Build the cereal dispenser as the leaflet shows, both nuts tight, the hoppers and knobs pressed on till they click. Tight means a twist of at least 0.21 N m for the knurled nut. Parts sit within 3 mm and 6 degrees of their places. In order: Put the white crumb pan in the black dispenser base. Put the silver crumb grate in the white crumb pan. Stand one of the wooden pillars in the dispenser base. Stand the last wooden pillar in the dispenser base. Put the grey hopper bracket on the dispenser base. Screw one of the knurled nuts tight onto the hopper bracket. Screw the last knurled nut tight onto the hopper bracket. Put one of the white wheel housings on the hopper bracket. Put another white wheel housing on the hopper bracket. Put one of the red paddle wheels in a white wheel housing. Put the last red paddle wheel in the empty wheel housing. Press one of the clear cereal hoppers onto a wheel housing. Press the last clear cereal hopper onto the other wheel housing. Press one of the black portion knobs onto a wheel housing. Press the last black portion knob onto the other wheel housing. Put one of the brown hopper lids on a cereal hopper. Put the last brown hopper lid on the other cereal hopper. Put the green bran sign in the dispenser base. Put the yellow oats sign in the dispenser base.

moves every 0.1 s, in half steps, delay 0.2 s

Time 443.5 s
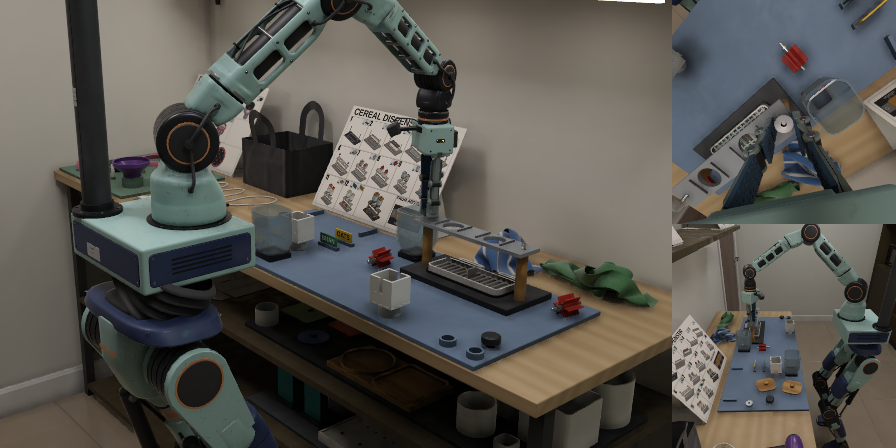C517 R553625686500600500484500599027e500510632

R499500498500608500500
R499498498498606501500
R499500498498608501500
R499500498500606500500
R499500498500604500500
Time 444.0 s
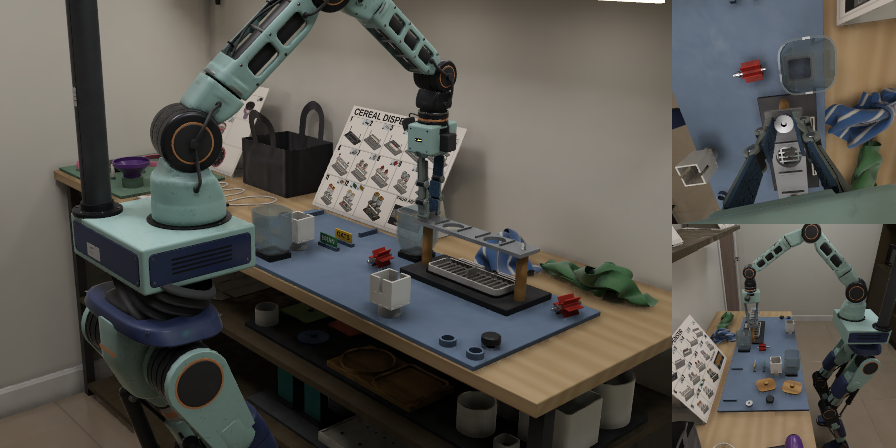C517 R553625686500600500574500567027e495508639

R500500500498606501500
R500500500498608501500
R498500501500608500500
R498500501500606500500
R498500501500606500500
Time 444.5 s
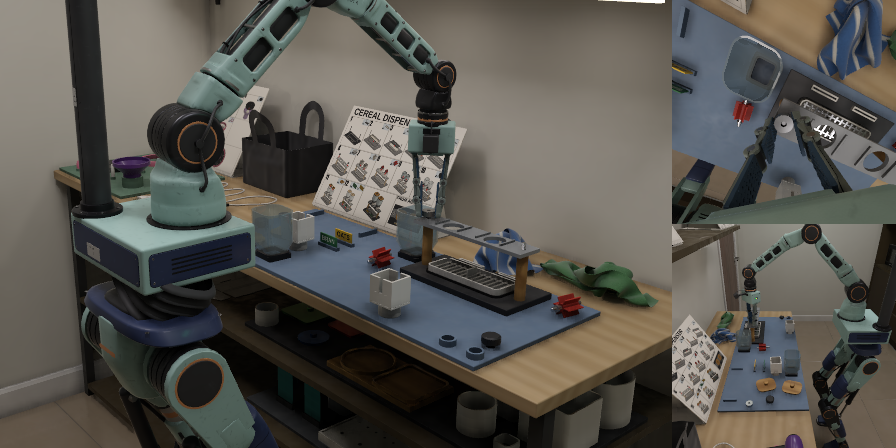C517 R553625686500600500597500474027e491507646

R499500503500604500500
R501500502500606500500
R501500502500608500500
R498500501500608500500
R500500500500606500500
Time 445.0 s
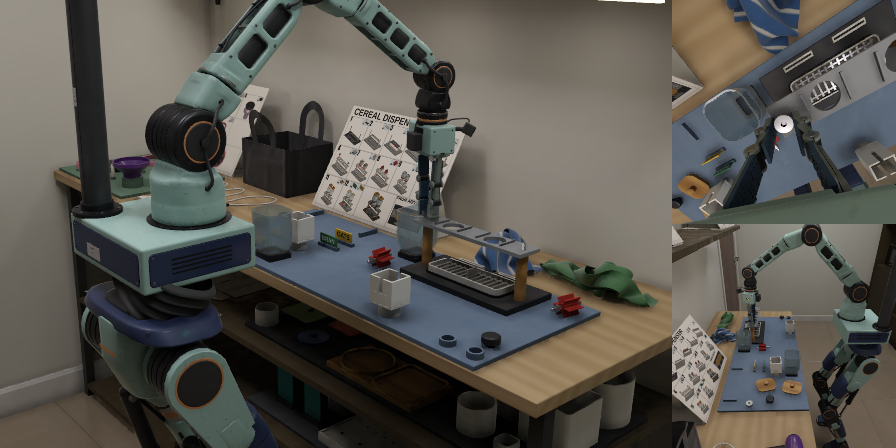C517 R552625686500600500531500405027e486508652

R501500502500604500500
R501500502500606500500
R501500502500608500500
R501500502500606500500
R501500502500606500500
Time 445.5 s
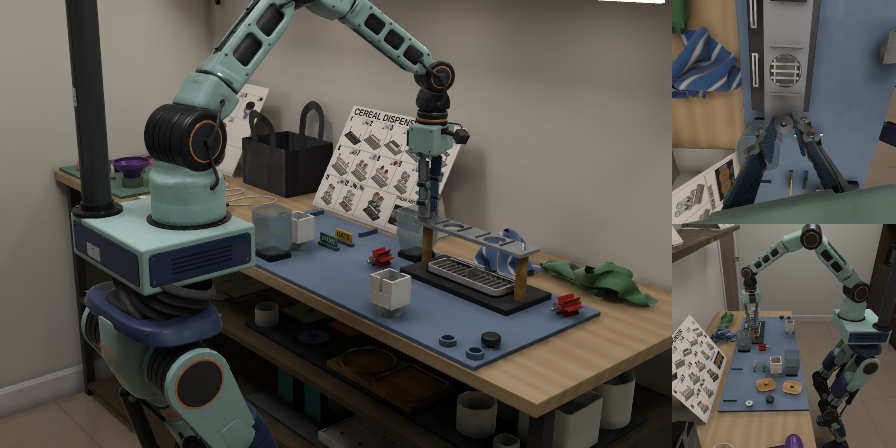C517 R552625686500600500437500422027e482510660

R501500502500606500500
R500500500500604500500
R500500500500592500500
R500500500500578500500
R500500500500558500500
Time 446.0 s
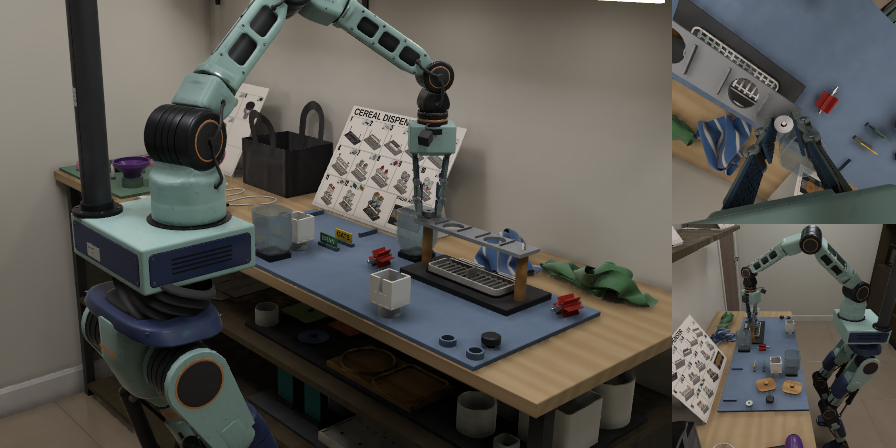C517 R553625687500600500401500510027e478513667

R500500500500544500500
R500500500500522500500
hold
hold
R498500501500500500514
